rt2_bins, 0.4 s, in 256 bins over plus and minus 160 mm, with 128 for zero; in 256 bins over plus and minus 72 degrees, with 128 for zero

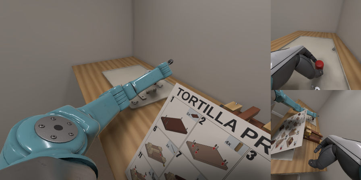R 419 -200 303, 0 0 -100, 50 87 0, 17, tips 15 24 124, 15 69 125, 7 44 74. L 639 664 35, 59 32 -74, 48 -88 0, 14, tips 15 -25 124, 15 -63 125, 7 -43 72. Base. Head 60 31. Camera 164 78 409, 43 74 -52, 87 -50 0

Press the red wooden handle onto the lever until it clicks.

0 128 128 128 128 128 128 209 128 128 128 128 128 128 128 128 128 128 128 130 128 128 128 255 128 127 127 129 130 127 128 128 126 128 128 128 128 128
